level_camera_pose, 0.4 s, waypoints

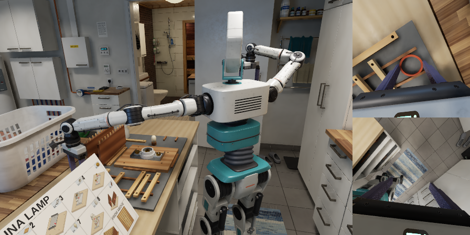R 510 327 1601, 0 100 0, 91 0 42, 128. L -494 613 943, 0 100 -1, -81 1 59, 80. Base. Camera 647, -1 33 94, 100 3 0
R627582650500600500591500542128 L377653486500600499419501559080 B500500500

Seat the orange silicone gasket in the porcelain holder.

R628582650500600500591500542128 L390642489500600500423500564074
